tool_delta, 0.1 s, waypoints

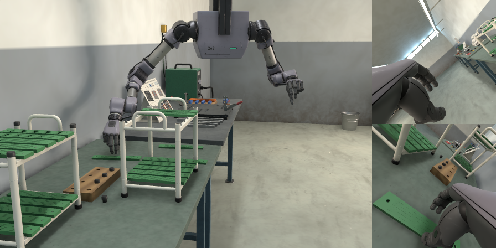R -333 508 1770, 0 100 -1, -7 -1 -100, 50, tips 15 14 125, 23 80 126, 5 80 125, -11 40 66, -27 37 60. L 522 284 1876, -4 78 -63, 14 63 76, 43, tips 15 -18 124, 23 -76 126, 5 -75 126, -11 -40 66, -27 -38 60. Base. Camera 556, 0 21 98, 100 0 0

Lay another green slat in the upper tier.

R502500517500500500501t500499499i500500500m500500501r500500500l500500499 L500500500500500499499t500500500i500500500m500500500r500499499l500500499 B500500500
